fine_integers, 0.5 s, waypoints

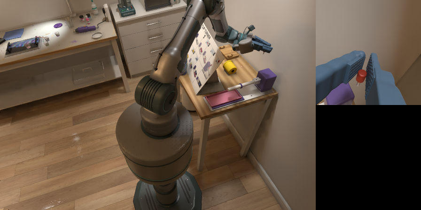R 712 172 1159, 73 -64 -24, -66 -75 1, 8. Base. Camera -95 -529 1843, 16 64 -75, 93 -34 -10
71159,17172,115865,20379,-7642,15918,751,0,0,0

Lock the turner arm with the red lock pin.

70904,17222,115748,21559,-6025,16910,0,0,0,0
